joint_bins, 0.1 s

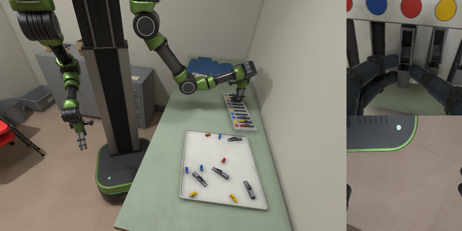R joints -4 -46 121 0 -105 -2, 116 -214 652, 15 3 -99, 98 9 15, 126, tips 0 -75 146, 12 74 147, -12 74 147. L joints 76 29 83 -39 -101 -103, 159 793 862, 6 8 -100, -95 30 -3, 10, tips 0 14 145, 12 -14 146, -12 -13 147. Torso joints 557. Base. Camera 1002 104 1476, -76 22 -62, 25 97 3

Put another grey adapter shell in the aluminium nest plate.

128 128 128 128 128 128 255 128 128 128 128 128 128 128 128 128 128 129 126 127 128 127 0 128 128 128 128 128 128 128 128 128 128 128 128 128
